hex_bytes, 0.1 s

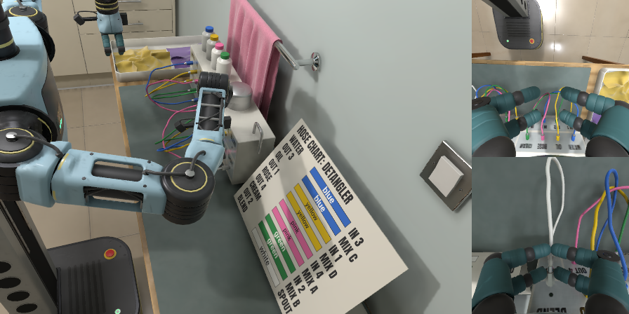R -3 688 710, 0 100 1, -32 -1 95, 0, tips 19 -6 109, 19 8 109, -19 12 109, -19 -12 109. L -308 569 989, 0 100 0, -34 0 94, 24, tips 19 20 109, 19 -20 109, -19 -20 109, -19 20 109. Base. Camera 1590, 7 69 72, 99 -10 0

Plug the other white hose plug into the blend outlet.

7E6802803800800800FFF800800800800800800800800800800800800800800800800800800C9B800800800800800800800800800800800800800800800
